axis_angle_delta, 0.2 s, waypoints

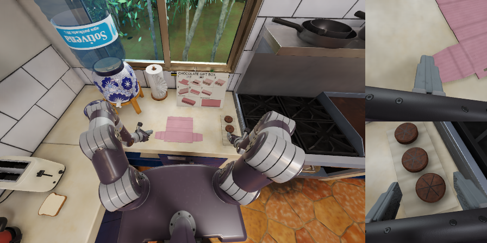R 386 -393 87, 68 -24 -69, -32 -95 0, 88. L 469 221 41, 61 -43 -67, -58 -81 0, 0. Base. Camera 13 -3 864, 55 -2 -83, -4 -100 0

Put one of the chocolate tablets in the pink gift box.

right position: 0.6 -0.3 -1.9
left position: 0.0 0.0 0.0
base: 0.0 0.0 0.0
